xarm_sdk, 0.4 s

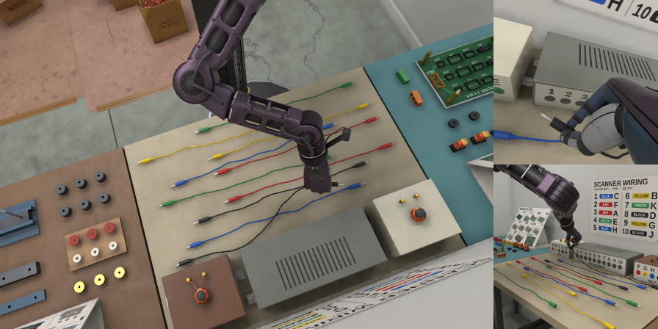R 217 -511 103, 33 15 -93, 3 -99 -15, 0, tips 14 30 104, 13 48 106, 6 38 52, -8 36 47, -18 35 42. Base. Camera 64 -792 965, -7 35 -93, 100 6 -5
arm.set_servo_cartesian([216.5, -510.6, 103.2, -170.6, -19.5, -1.6])
arm.set_gripper_position(2)
arm.move_thumb(13.9, 30.2, 104.4)
arm.move_index(13.1, 48.2, 106.3)
arm.move_middle(5.6, 37.7, 52.3)
arm.move_ring(-8.3, 35.7, 46.8)
arm.move_little(-18.4, 35.3, 42.4)
base.move(0.0, 0.0, 0.0)

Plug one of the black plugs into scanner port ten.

arm.set_servo_cartesian([194.6, -510.7, 124.2, -164.9, -20.6, -18.2])
arm.set_gripper_position(0)
arm.move_thumb(14.6, 45.9, 98.5)
arm.move_index(16.1, 32.8, 100.1)
arm.move_middle(5.5, 37.7, 52.2)
arm.move_ring(-8.4, 35.1, 47.4)
arm.move_little(-18.0, 35.3, 42.3)
